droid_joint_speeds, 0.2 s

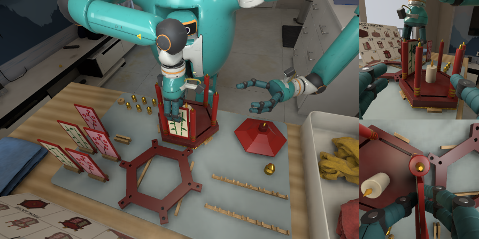R joints 106 19 -81 81 91 -83 84, 442 103 931, 6 0 -100, 100 0 6, 0, tips 0 -8 145, 12 8 146, -12 8 146. L joints 86 97 -146 115 -132 -73 -89, 302 296 935, 50 -86 0, -86 -50 0, 89, tips 0 54 145, 12 -53 146, -12 -53 147. Torso joints 467. Base. Camera 796 265 1340, -62 -27 -74, -33 94 -7

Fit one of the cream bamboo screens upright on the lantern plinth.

[-0.02, -0.01, -0.01, 0.00, -0.02, 0.02, 0.00, 1.00, 0.000, 0.000, 0.000, 0.000, 0.000, 0.000, 0.000, 0.000, 0.000, 0.00, 0.00, 0.00, 0.00, 0.00, 0.00, 0.00, 0.29, 0.000, 0.000, 0.000, 0.000, 0.000, 0.000, 0.000, 0.000, 0.000, 0.000, 0.000, 0.000, 0.00]
